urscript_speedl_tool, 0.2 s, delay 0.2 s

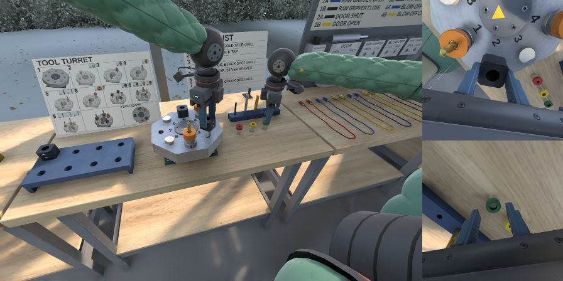R 232 390 602, 0 100 0, -21 0 -98, 44. L -11 315 464, 0 100 0, 50 0 87, 42. Base. Camera 457, 0 66 76, 100 0 0

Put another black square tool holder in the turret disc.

speedl(in_tool([0.000, 0.000, 0.000, 0.00, 0.00, 0.00]), a=5) # right
rq_move(153) # right
speedl(in_tool([0.001, 0.000, 0.023, 0.00, 0.00, 0.00]), a=5) # left
rq_move(181) # left
set_base([0.000, 0.000, 0.00])
